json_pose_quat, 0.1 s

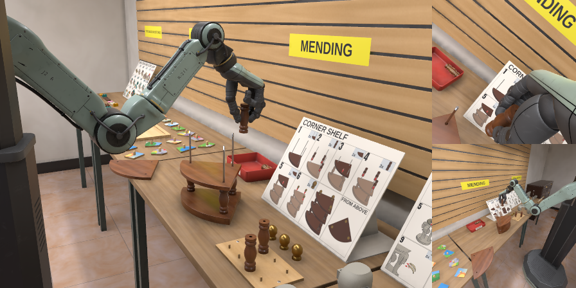R 298 -618 301, 0 0 -100, 27 -96 0, 15, tips 20 41 147, 31 75 149, 8 75 149, -14 52 68. Base. Camera -854 -305 576, 94 -19 -29, -20 -98 0
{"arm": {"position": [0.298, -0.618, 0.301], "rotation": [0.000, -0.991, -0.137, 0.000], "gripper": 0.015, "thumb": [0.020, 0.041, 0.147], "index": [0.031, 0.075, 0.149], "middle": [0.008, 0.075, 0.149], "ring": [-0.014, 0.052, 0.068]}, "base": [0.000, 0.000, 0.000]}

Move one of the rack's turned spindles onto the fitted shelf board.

{"arm": {"position": [0.341, -0.614, 0.304], "rotation": [0.000, -0.988, -0.154, -0.002], "gripper": 0.000, "thumb": [0.022, 0.062, 0.139], "index": [0.029, 0.062, 0.145], "middle": [0.008, 0.063, 0.144], "ring": [-0.014, 0.051, 0.068]}}
